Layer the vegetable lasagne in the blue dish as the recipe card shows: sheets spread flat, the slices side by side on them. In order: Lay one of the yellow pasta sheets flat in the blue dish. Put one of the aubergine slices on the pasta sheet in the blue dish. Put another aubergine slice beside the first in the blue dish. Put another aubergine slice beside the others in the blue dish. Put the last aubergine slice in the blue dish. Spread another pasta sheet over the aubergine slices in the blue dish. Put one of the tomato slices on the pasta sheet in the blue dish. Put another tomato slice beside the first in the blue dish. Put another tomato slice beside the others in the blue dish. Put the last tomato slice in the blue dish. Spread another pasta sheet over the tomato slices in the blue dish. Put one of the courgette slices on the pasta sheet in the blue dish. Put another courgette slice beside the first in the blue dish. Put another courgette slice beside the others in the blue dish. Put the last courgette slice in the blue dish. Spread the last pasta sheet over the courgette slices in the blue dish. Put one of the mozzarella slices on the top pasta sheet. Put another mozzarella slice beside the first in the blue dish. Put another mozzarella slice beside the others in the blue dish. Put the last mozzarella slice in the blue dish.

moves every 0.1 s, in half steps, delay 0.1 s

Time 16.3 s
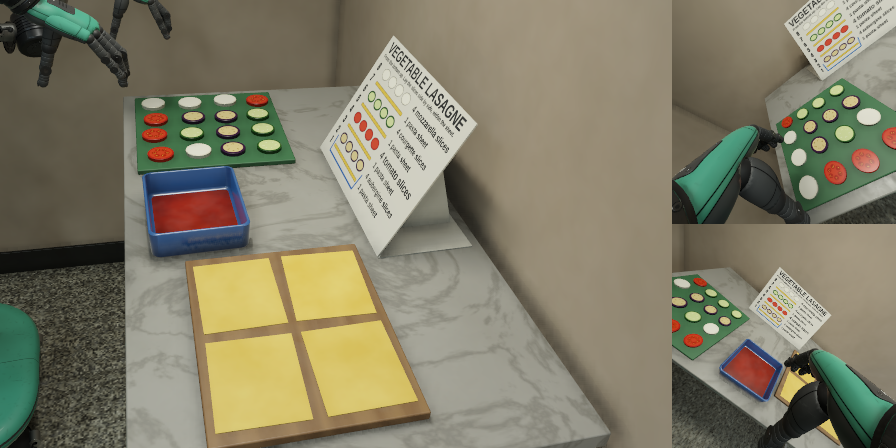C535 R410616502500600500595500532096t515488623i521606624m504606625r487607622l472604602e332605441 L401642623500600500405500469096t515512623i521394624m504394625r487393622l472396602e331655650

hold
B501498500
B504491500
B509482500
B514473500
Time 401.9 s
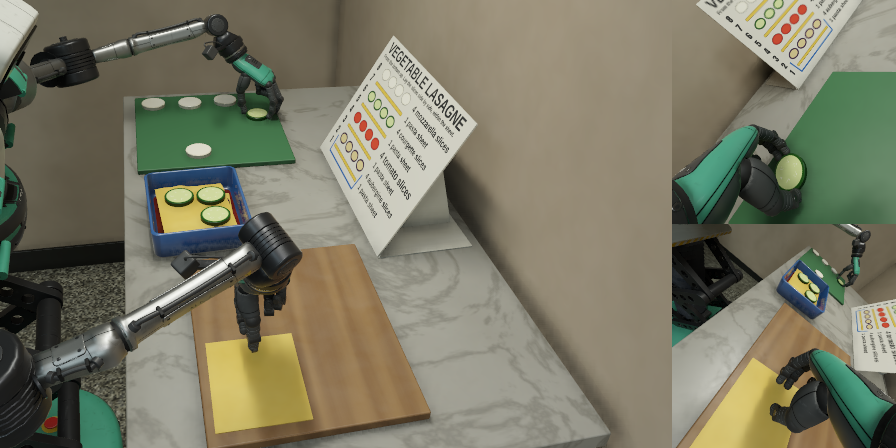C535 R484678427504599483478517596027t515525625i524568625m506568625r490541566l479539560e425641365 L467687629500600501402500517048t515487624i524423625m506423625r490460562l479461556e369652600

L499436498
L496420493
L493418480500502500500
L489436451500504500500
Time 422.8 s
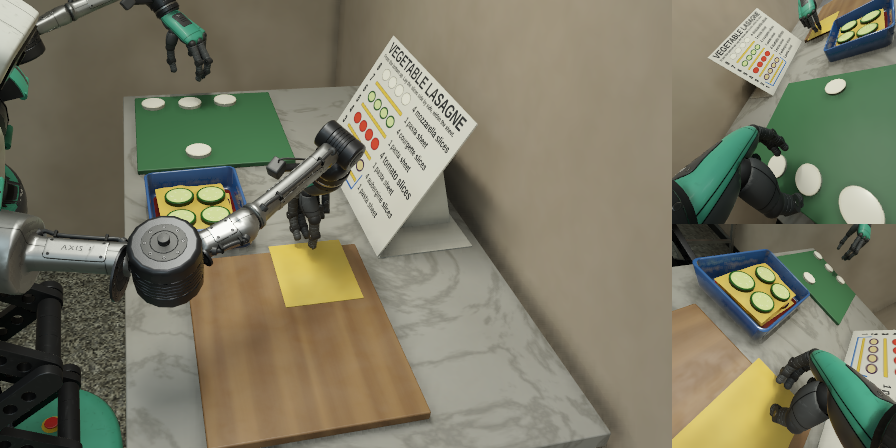C535 R501683495508597478457523587028t515525624i524569626m506568625r490540566l479539559e456645425 L423669639500600500411500545063t515492624i524414626m506415625r490460566l478461559e340641603

R494496511489506494500
R494498511489506496500
R492500509489506496500
R491500508490506495500
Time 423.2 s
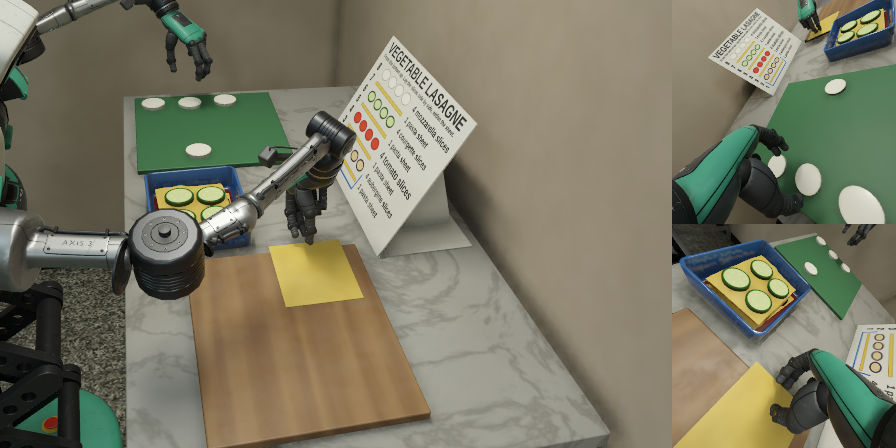C535 R500682496510595471461530587028t515525624i524569626m506568625r490540566l479539559e456643427 L423669639500600500411500545063t515492624i524414626m506415625r490460566l478461559e340641603

R489498509490506495500
R489498509490506495500
R492500509489506494500
R492500509490506495500
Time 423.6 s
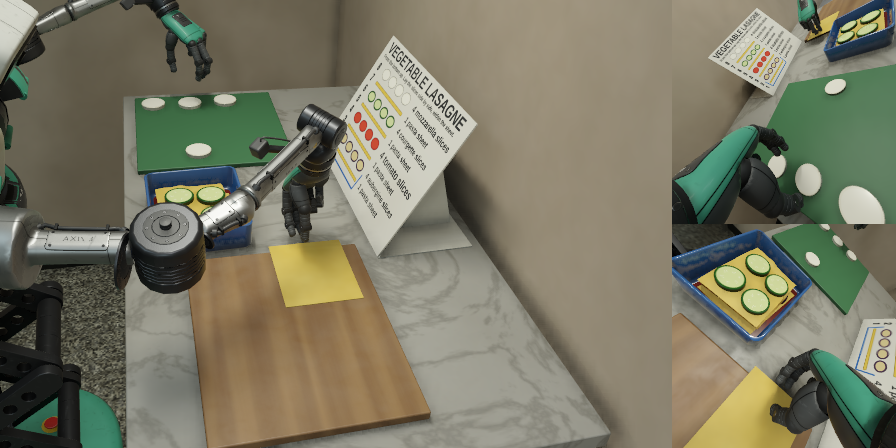C535 R498682498512593464466538586028t515525624i524569626m506568625r490540566l479539559e456642429 L423669639500600500411500545063t515492624i524414626m506415625r490460566l478461559e340641603

R491500511489506496500
R489500509489506496500e499486514
R491500511489506494500
R492500509490506495500
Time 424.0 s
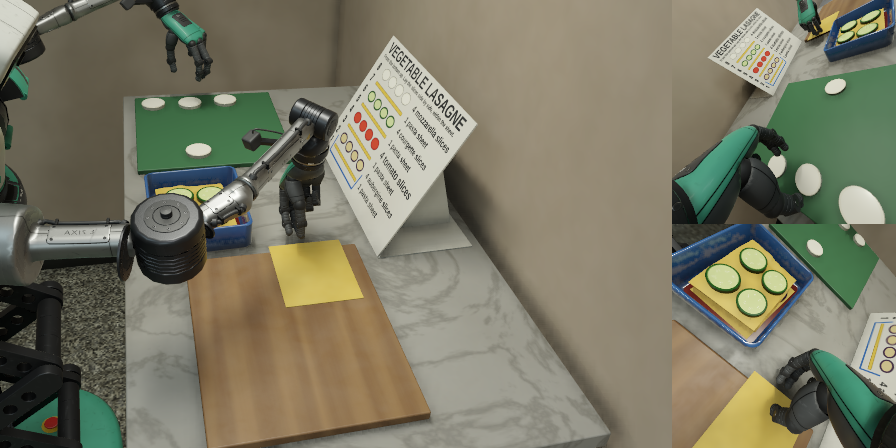C535 R496682500514589456472546584028t515525624i524569626m506568625r490540566l479539559e456640432 L423669639500600500411500545063t515492624i524414626m506415625r490460566l478461559e340641603

R492502509490506495500
R492506507489506496500
R491514505489506496500
R490520504489506496500
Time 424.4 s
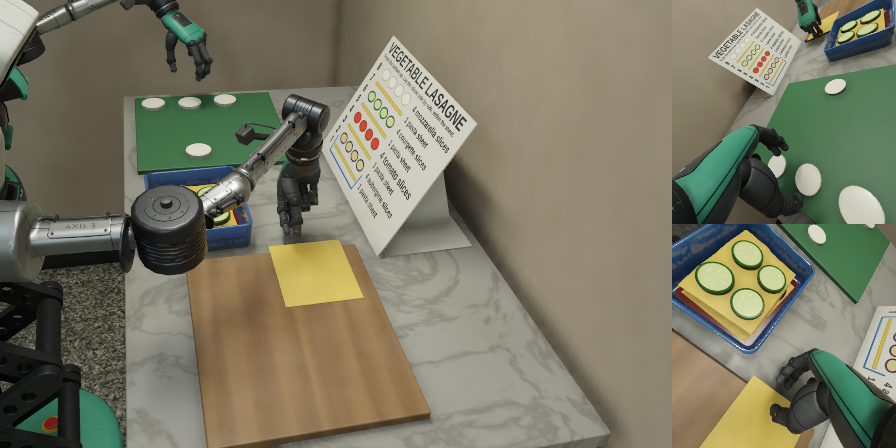C535 R495683501514585449476552582028t515525624i524569626m506568625r490540566l479539559e456639435 L423669639500600500411500545063t515492624i524414626m506415625r490460566l478461559e340641603

R492520499489504496500
R493516498
R494510500496502498500
R497506500
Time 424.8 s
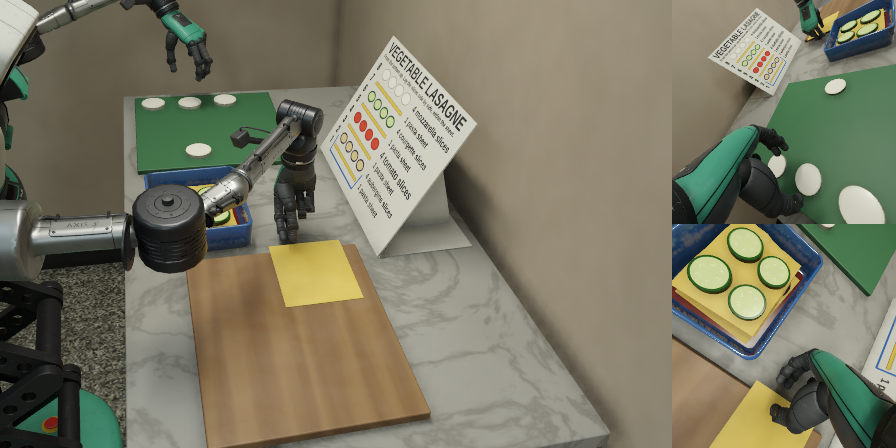C535 R493687501514581444479558579028t515525624i524569626m506568625r490540566l479539559e455640437 L423669639500600500411500545063t515492624i524414626m506415625r490460566l478461559e340641603

hold
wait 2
R499500498
R500502494
R502504490
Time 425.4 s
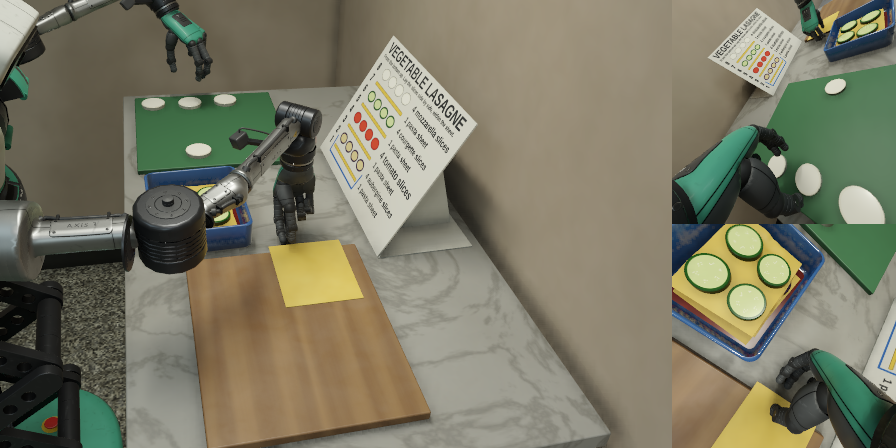C535 R493687501514581443480558579028t515525624i524569626m506568625r490540566l479539559e455640437 L423669639500600500411500545063t515492624i524414626m506415625r490460566l478461559e340641603

R502506490
R502506493
R502504496
R502504496
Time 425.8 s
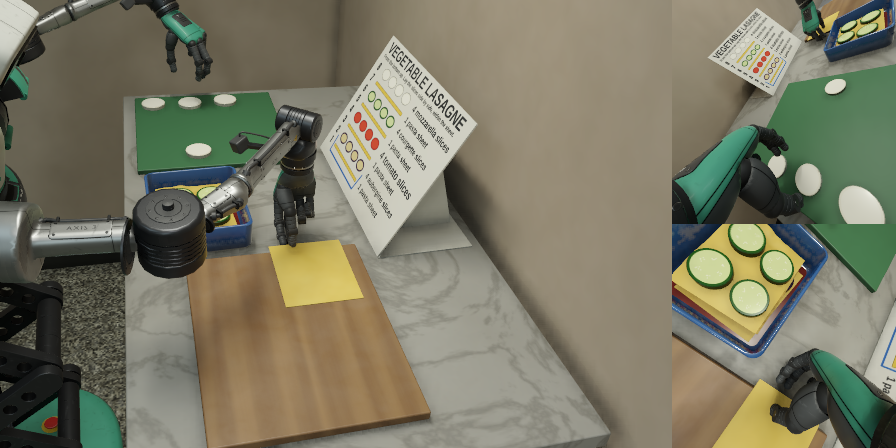C535 R494688499514581443480558579028t515525624i524569626m506568625r490540566l479539559e456641436 L423669639500600500411500545063t515492624i524414626m506415625r490460566l478461559e340641603

R500504497
R500498500m500500501
R500498500
hold
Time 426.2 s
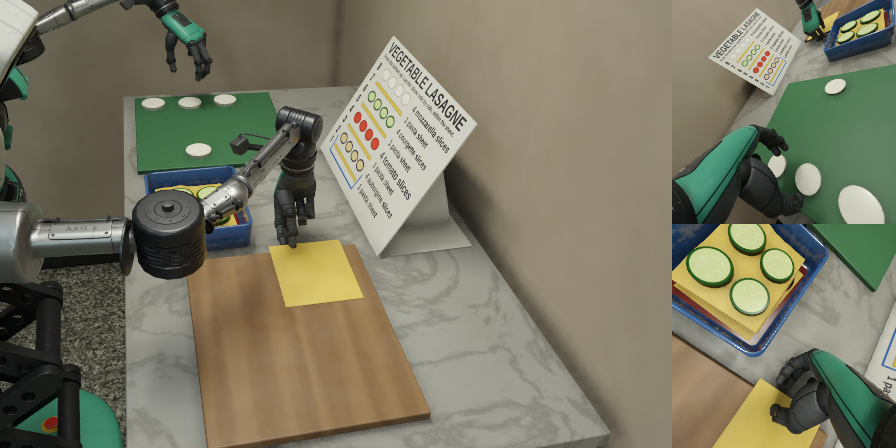C535 R494688499514581444480558579028t515525624i524568626m506568625r490540566l479539559e456641435 L423669639500600500411500545063t515492624i524414626m506415625r490460566l478461559e340641603

hold
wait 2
R500500497
R502500493
R505500490
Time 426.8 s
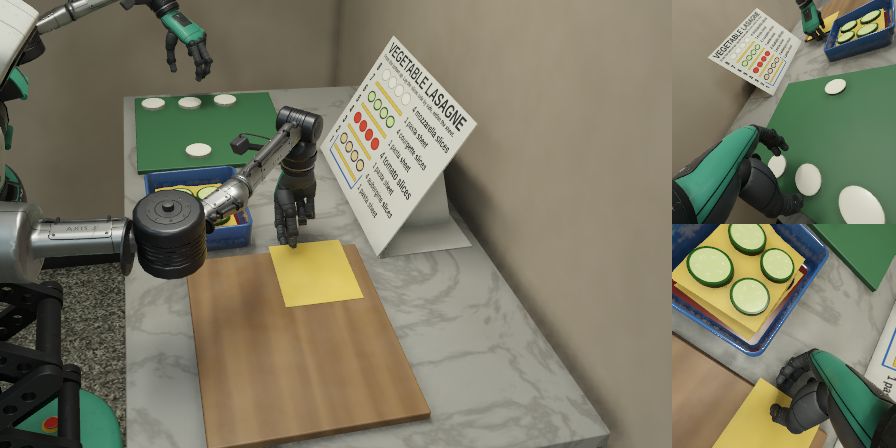C535 R494688499514581443480558579028t515525624i524568626m506568626r490540566l479539559e456641435 L423669639500600500411500545063t515492624i524414626m506415625r490460566l478461559e340641603

R508500491
R511502491m500500499
R513502491
R515500492
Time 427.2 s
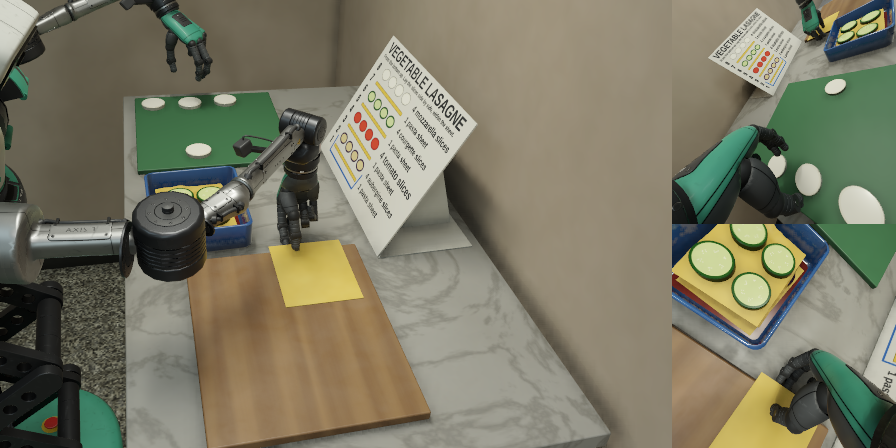C535 R496689497514581444480558579027t515525624i524568626m506567625r490540566l479539559e456641434 L423669639500600500411500545063t515492624i524414626m506415625r490460566l478461559e340641603

R514500495m500501500
R514500495
R513500497
R514500495m500502501
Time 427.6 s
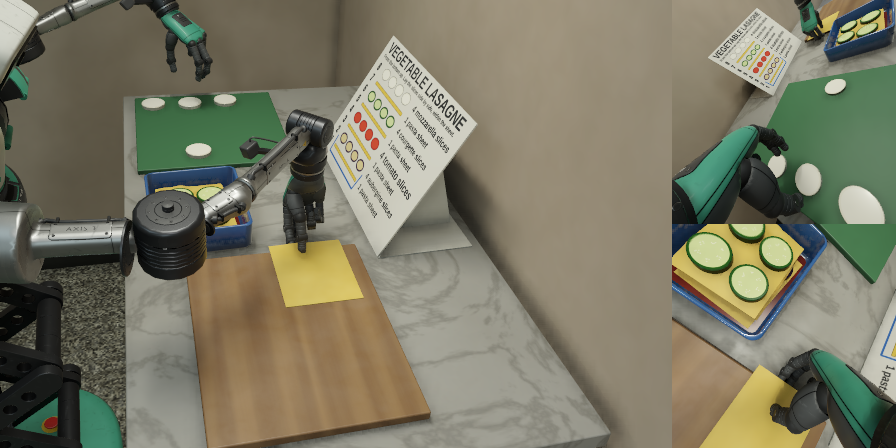C535 R498689496514581444479558579027t515525624i524568626m506567625r490540566l479539559e456641435 L423669639500600500411500545063t515492624i524414626m506415625r490460566l478461559e340641603

R512500495
R510500496
R507500496
hold
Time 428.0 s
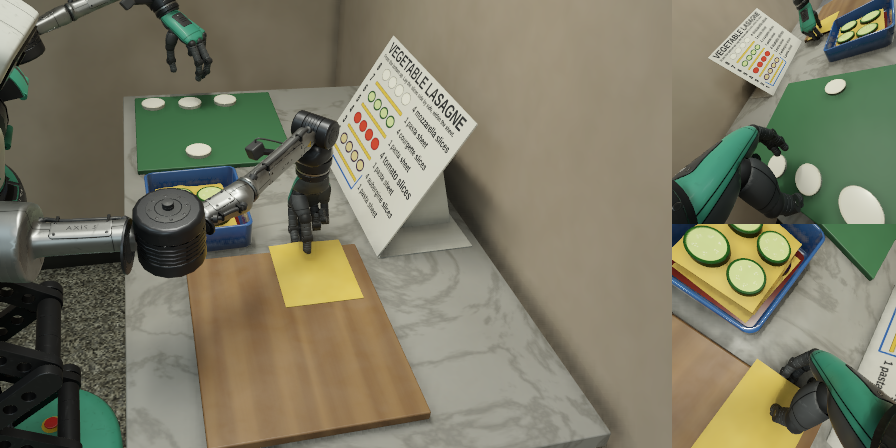C535 R501688495514581444479558579028t515525624i524568626m506568625r490540566l479539559e455641436 L423669639500600500411500545063t515492624i524414626m506415625r490460566l478461559e340641603

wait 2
R500496500
R500490500
R500486503m500500501
R500486503m500499500
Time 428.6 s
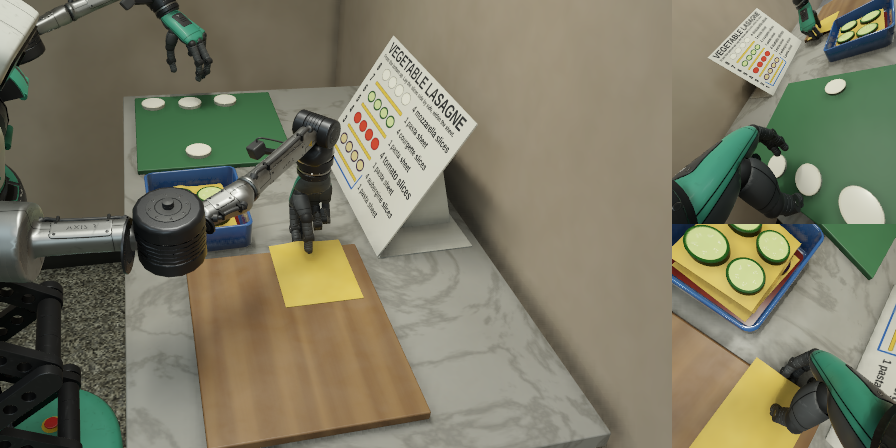C535 R501688495514581443480558579028t515525624i524568626m506569625r490540566l479539559e455641436 L423669639500600500411500545063t515492624i524414626m506415625r490460566l478461559e340641603

hold
R500496500
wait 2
R498500501t500505500i500494500m500495500
R498500504
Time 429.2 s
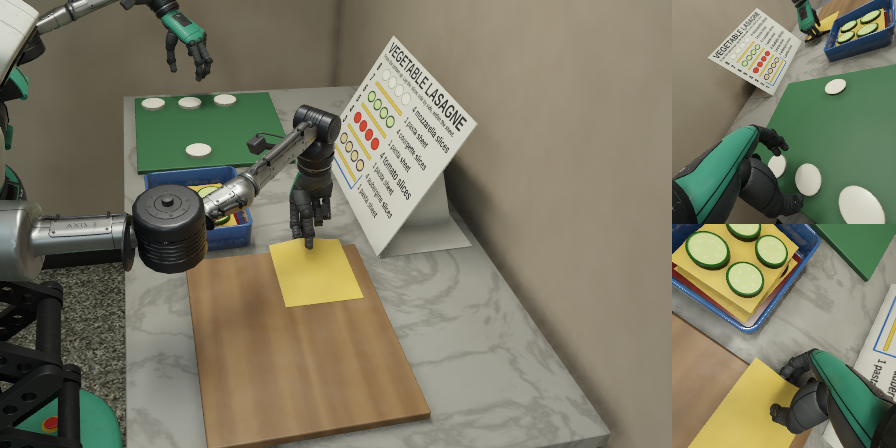C535 R501686496514581443480558579028t515525624i524568626m506568626r490540566l479539559e455640437 L423669639500600500411500545063t515492624i524414626m506415625r490460566l478461559e340641603

R498500507i500493500m500494500
R498498507t500504500i500493500m500494500
R498498507t500504500i500494500m500494500
R498498504t500504500i500493499m500494499
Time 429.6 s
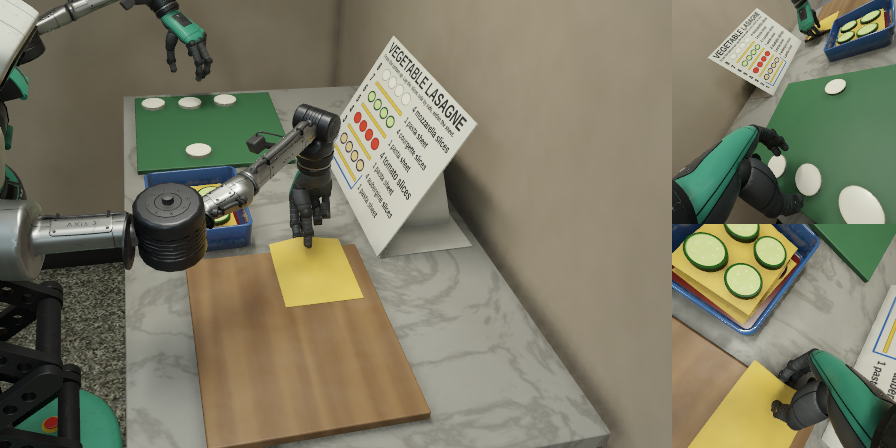C535 R501686497514581443480558579015t515531624i524560626m506561626r490540566l479539559e455640438 L423669639500600500411500545063t515492624i524414626m506415625r490460566l478461559e340641603

R498498501t500504500i500493499m500494499
Rt500504500i499494500m500495500
R499496498t500504500i499495500m500496500
Rt500505500i500494499m500495500
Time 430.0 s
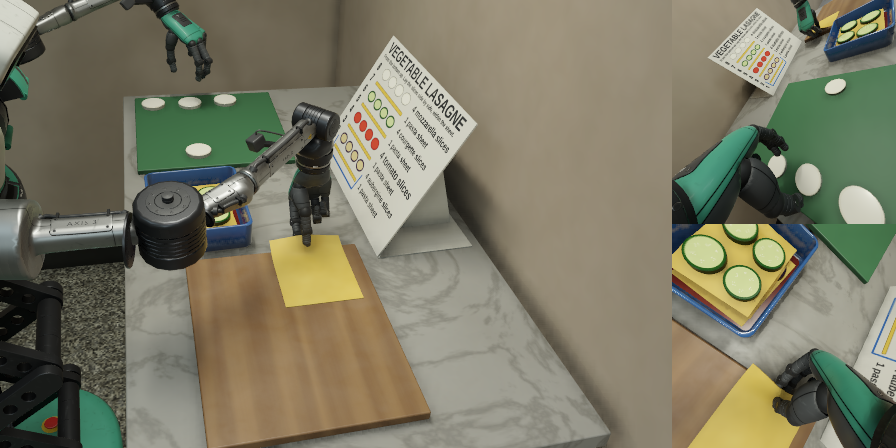C535 R501686497514581443480558579002t515536624i524552626m506554625r490540566l479539559e455640438 L423669639500600500411500545063t515492624i524414626m506415625r490460566l478461559e340641603

R500496500t500505500m500495500
Rt500506500m500495500
Rt500508499i499497499
Rt501510497i497495498m499495497
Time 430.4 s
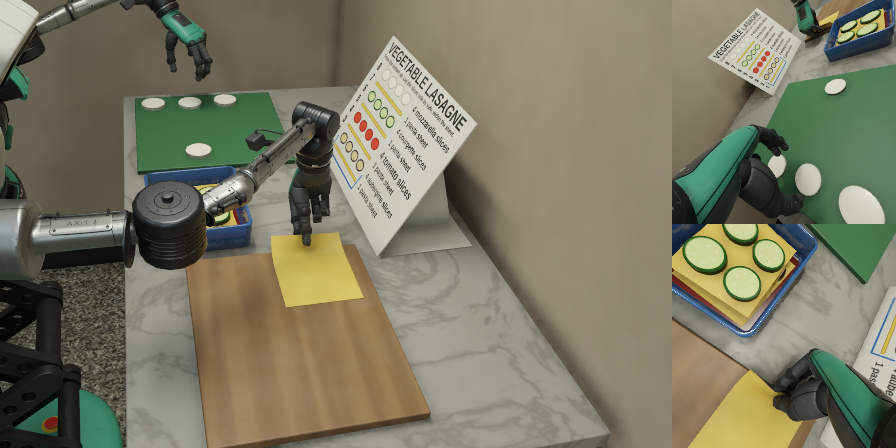C535 R501685497514581443480558579000t515537626i525549625m507550626r490540566l479539559e455640439 L423669639500600500411500545063t515492624i524414626m506415625r490460566l478461559e340641603

Rt502521492i496490496m498490494r500500498l500500498
Rt503530486i494485493m498485491r500500497
Rt504532485i494484493m498485491l500500497
Rr500500497
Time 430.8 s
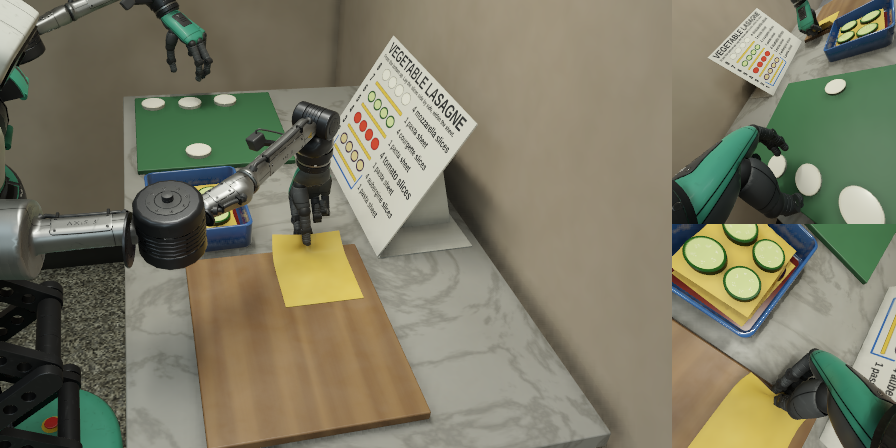C535 R501685497514581443480558579000t514540625i525549625m505548625r490540564l479539558e455640439 L423669639500600500411500545063t515492624i524414626m506415625r490460566l478461559e340641603

Rr500500497l501500498
Rr500500497l501501498
Rr500500497l500501498
Rl500500498
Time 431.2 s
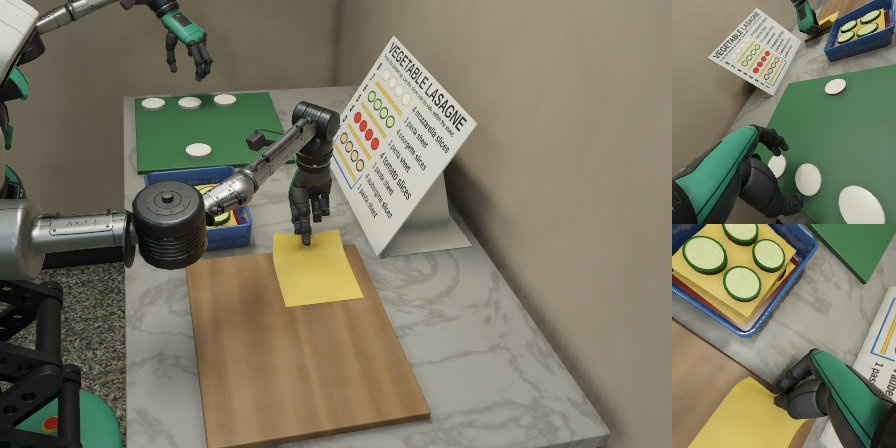C535 R501685497514581443480558579000t515540625i524548625m507548626r490540561l479540555e455640439 L423669639500600500411500545063t515492624i524414626m506415625r490460566l478461559e340641603

Rr500501497l500500498
Rl500501498
hold
Rr499501499l500501499
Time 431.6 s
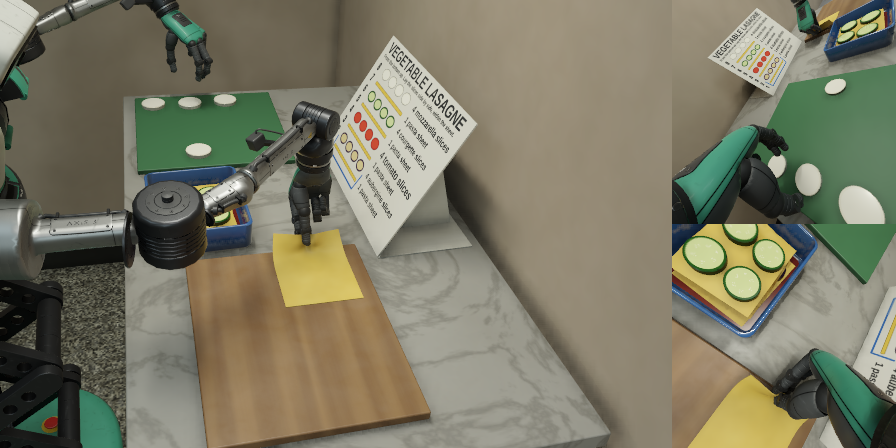C535 R501685497514581443480558579000t515540625i524548625m507548626r490542557l478542551e455640439 L423669639500600500411500545063t515492624i524414626m506415625r490460566l478461559e340641603

Rl500501499
Rr499501499
Rr500501499
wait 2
R499496498
R500488497
R502476493503500500500
R504466489506500500500
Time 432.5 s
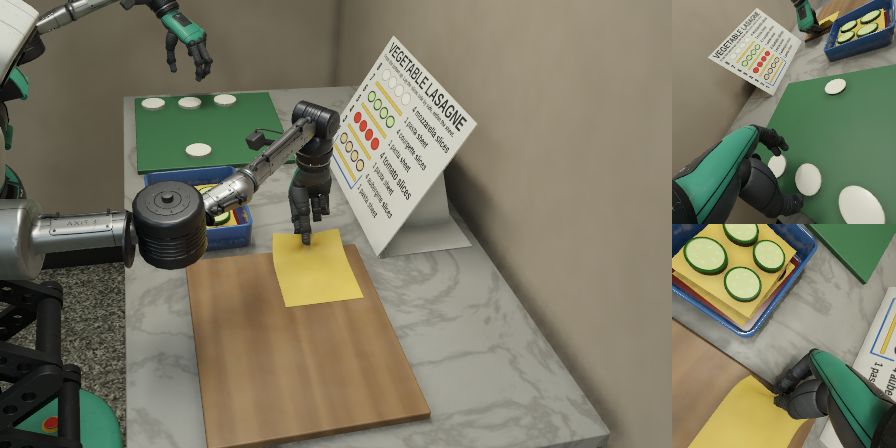C535 R501685497514581443480558579000t515540625i524548625m507548626r490543556l478542551e455639438 L423669639500600500411500545063t515492624i524414626m506415625r490460566l478461559e340641603

R504454483510500502500
R504444480513500502500
R506436476514500504500
R503434476514500504500
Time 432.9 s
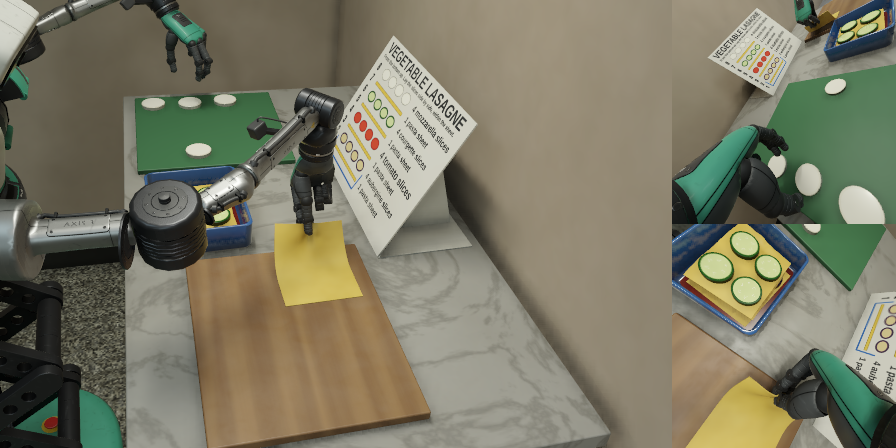C535 R502676494514585448479553582000t515540625i524548625m507548626r490543556l478542551e456637434 L423669639500600500411500545063t515492624i524414626m506415625r490460566l478461559e340641603

R502436477512500505500
R503438482511500504500e498472483
R502436485508500503500
R500434484
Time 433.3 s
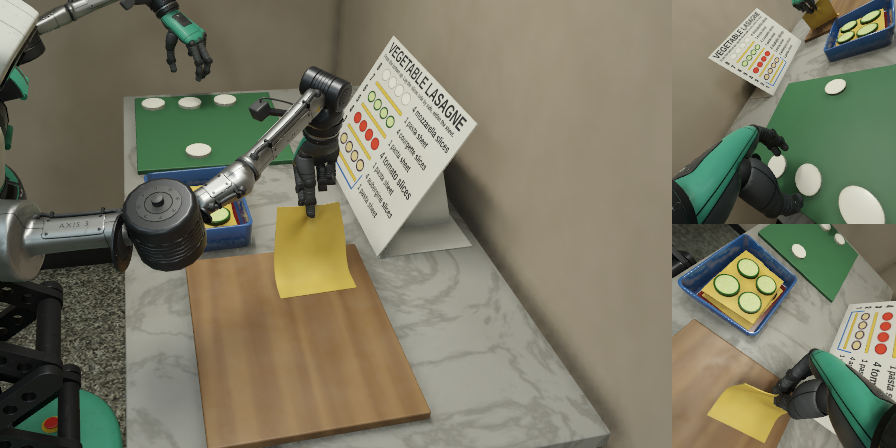C535 R502662490511590457478544587000t515540625i524548625m507548626r490543556l478542551e456631429 L423669639500600500411500545063t515492624i524414626m506415625r490460566l478461559e340642603

R495436486504500502500
R488438486
R476446491
R463454498501502502500
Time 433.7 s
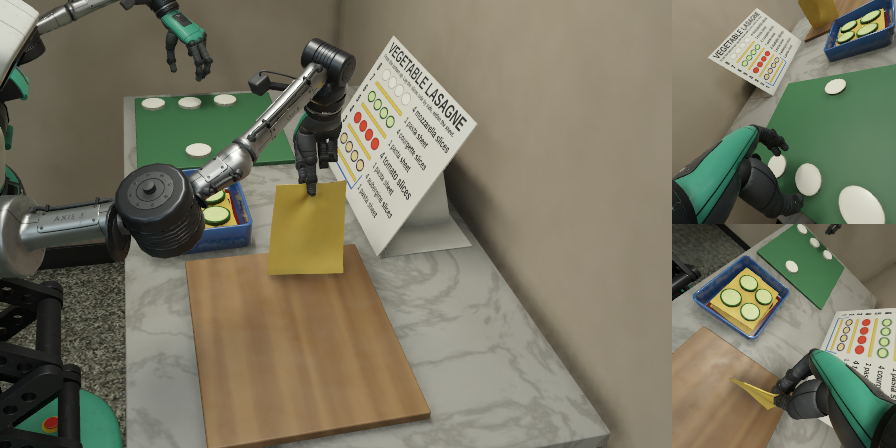C535 R501651488511591460477542588000t515539625i524548625m507548626r490543556l478542551e455627428 L423669639500600500411500545063t515492624i524414626m506415625r490460566l478461559e340642603

R452466502
R443476505m497486492
R439482503500500500500e495488464
R435488498e494482460
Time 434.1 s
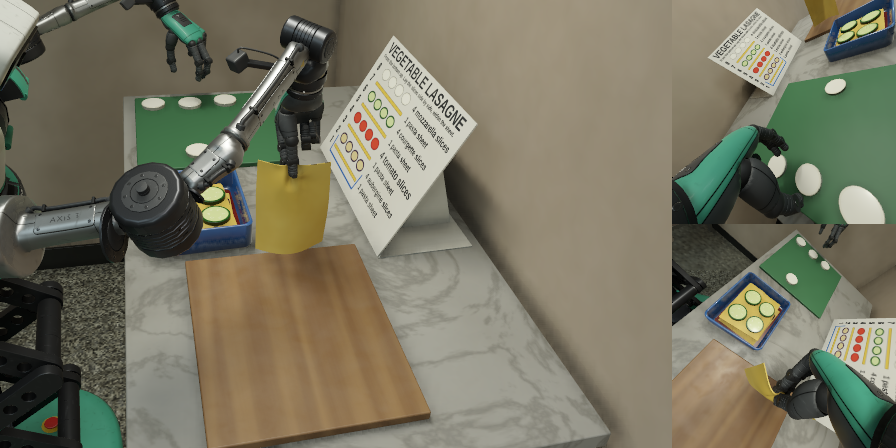C535 R492643488510591460478541588000t515539625i524548625m507548625r490543556l478542551e455625425 L423669639500600500411500545063t515492624i524414626m506415625r490460566l478461559e340642603

R434492494e496488461
R434496494498498501500e496498469
R437502494
R436502497498496501500
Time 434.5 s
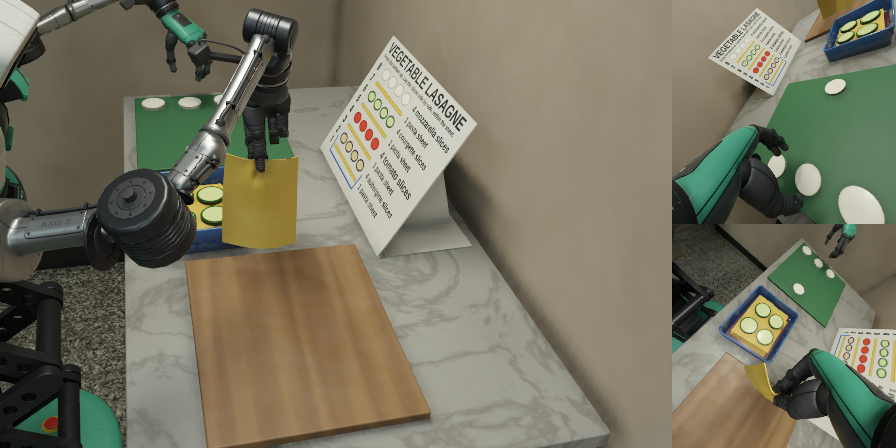C535 R478642487511591460477542588000t515539625i524548625m506547625r490543556l478542551e454623416 L423669639500600500411500545063t515492624i524414626m506415625r490460566l478461559e340642603

R436508497
R434512497498498501500
R441516499500498500500
R449520499
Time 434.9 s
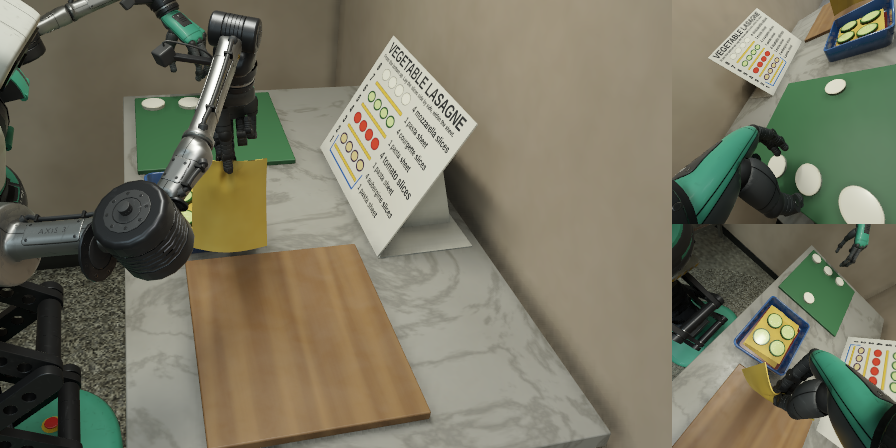C535 R465644486512590459476543587000t515539625i524548625m506547625r490543556l478542551e453625412 L423669639500600500411500545063t515492624i524414626m506415625r490460566l478461559e340642603

R465518499
R476514500498500501500
R487508501
hold
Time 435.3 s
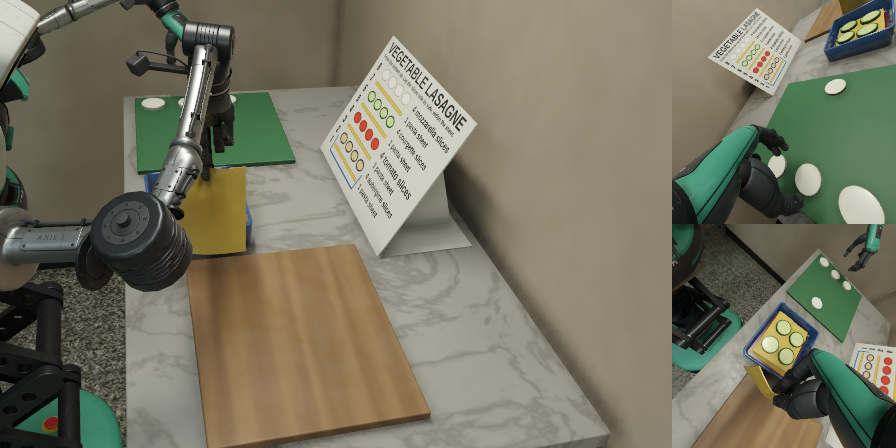C535 R458647486512590459475543587000t516539625i524549625m506546625r490543556l478542551e454627411 L423669639500600500411500545063t515492624i524414626m506415625r490460566l478461559e340642603

hold
hold
hold
hold
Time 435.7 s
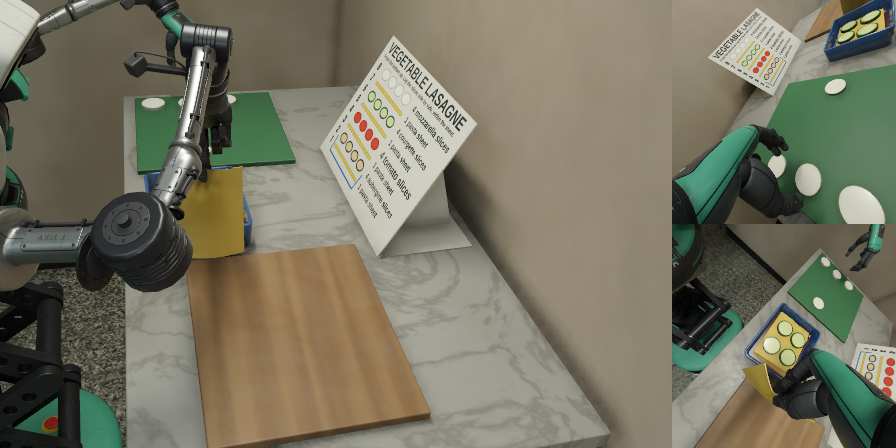C535 R458647486512590459475543587000t516539625i524549625m506546625r490543556l478542551e454627411 L423669639500600500411500545063t515492624i524414626m506415625r490460566l478461559e340642603

hold
hold
hold
hold
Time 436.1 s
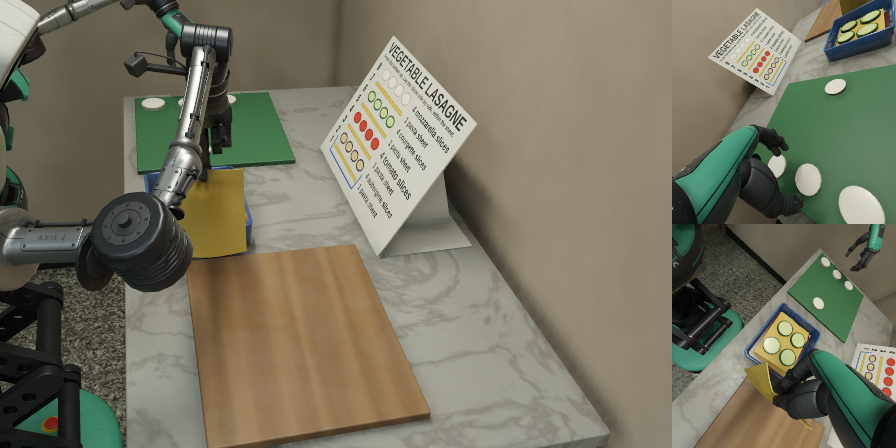C535 R458647487512590459475543587000t516539625i524549625m506546625r490543556l478542551e454627411 L423669639500600500411500545063t515492624i524414626m506415625r490460566l478461559e340642603

hold
hold
hold
hold
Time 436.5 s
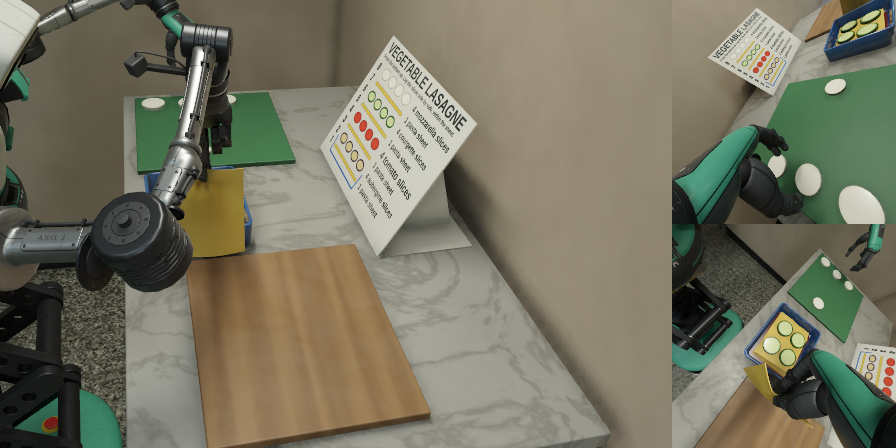C535 R458647487512590459475543587000t516539625i524549625m506546625r490543556l478542551e454627411 L423669639500600500411500545063t515492624i524414626m506415625r490460566l478461559e340642603

hold
hold
hold
hold
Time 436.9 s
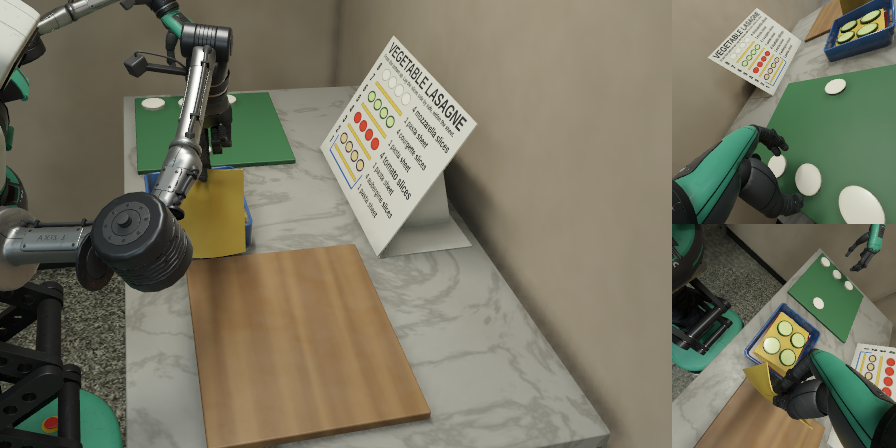C535 R458647487512590459475543587000t516539625i524549625m506546625r490543556l478542551e454627411 L423669639500600500411500545063t515492624i524414626m506415625r490460566l478461559e340642603

hold
hold
hold
hold
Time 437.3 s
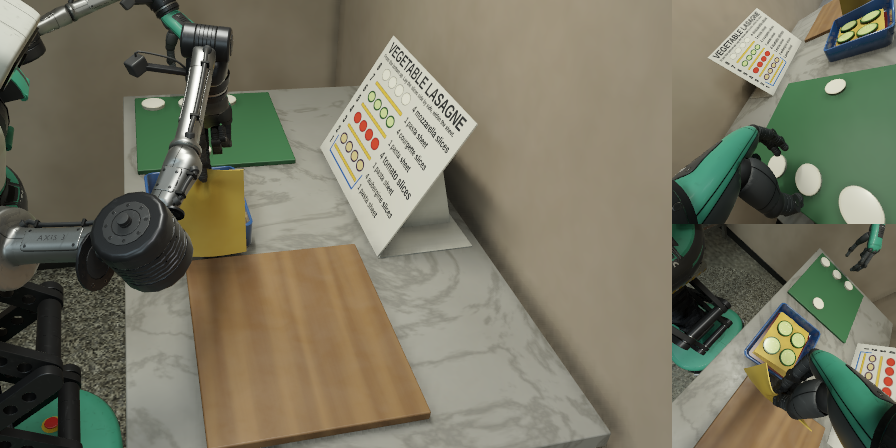C535 R458647487512590459475543587000t516539625i524549625m506546625r490543556l478542551e454627411 L423669639500600500411500545063t515492624i524414626m506415625r490460566l478461559e340642603

hold
hold
hold
hold
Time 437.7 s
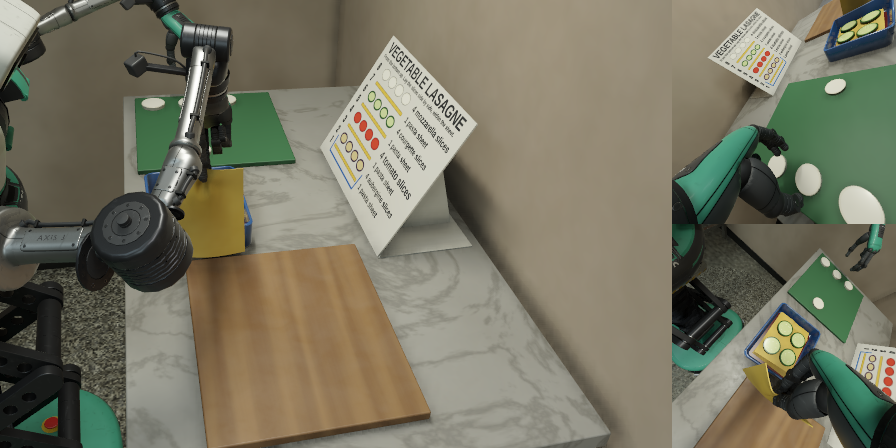C535 R458647487512590459475543587000t516539625i524549625m506546625r490543556l478542551e454627411 L423669639500600500411500545063t515492624i524414626m506415625r490460566l478461559e340642603

hold
hold
hold
hold
